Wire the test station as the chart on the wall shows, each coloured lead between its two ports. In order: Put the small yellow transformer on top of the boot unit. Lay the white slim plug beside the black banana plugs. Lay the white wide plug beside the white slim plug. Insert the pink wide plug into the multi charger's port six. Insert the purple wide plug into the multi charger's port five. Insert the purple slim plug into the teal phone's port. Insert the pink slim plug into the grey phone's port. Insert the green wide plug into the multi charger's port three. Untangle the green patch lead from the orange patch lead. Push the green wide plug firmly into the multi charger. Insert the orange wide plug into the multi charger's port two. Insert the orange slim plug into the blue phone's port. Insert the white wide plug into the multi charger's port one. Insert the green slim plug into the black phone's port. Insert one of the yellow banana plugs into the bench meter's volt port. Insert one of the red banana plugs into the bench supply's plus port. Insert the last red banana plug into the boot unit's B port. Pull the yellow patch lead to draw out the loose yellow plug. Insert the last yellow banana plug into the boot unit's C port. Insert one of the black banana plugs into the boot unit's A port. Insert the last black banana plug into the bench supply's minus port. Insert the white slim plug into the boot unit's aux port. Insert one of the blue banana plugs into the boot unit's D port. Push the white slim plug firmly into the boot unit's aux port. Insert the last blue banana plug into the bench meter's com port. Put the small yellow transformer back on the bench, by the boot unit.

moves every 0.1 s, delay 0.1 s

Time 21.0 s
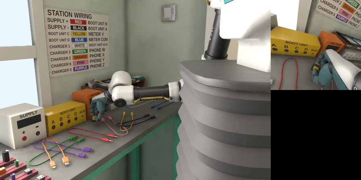C513 R456584472471596495449489585009t517530607i518563607m506545563r490541557l479540552e561536435

R497472499
R495462499
R490456500r500502499l500501499
R484455501
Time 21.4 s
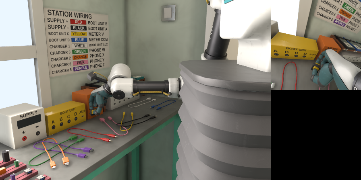C513 R455575472471595495449489585009t517530607i518563607m506545562r490542557l478541551e561535438

R475460503500500499500
R466466506
R458479509
R455490511
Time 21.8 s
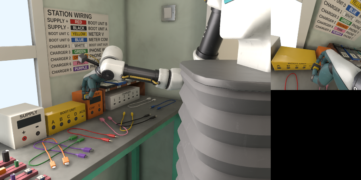C513 R446560473471596495449489585009t517530607i518563607m506545562r490543556l478542551e551533440

R458503510
R464513508
R477519504
R489518501
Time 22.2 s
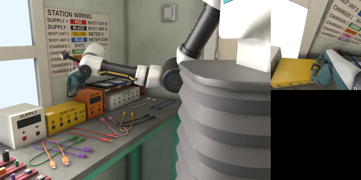C513 R430560477472596494449490585009t517530607i518563607m506545562r490543556l478542551e533530436

R498514499
R501510499
R501506499
R501504499
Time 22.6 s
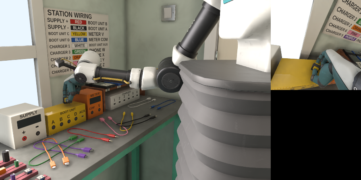C513 R427566477472596494449490585009t517530607i518563607m506545562r490543556l478542551e530530434

hold
hold
hold
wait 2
R502499500
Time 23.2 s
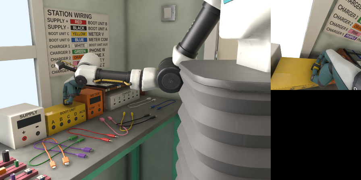C513 R427568477471596495449490585009t517530607i518563608m506545562r490543556l478542551e530530433

hold
R502499499
hold
hold
hold
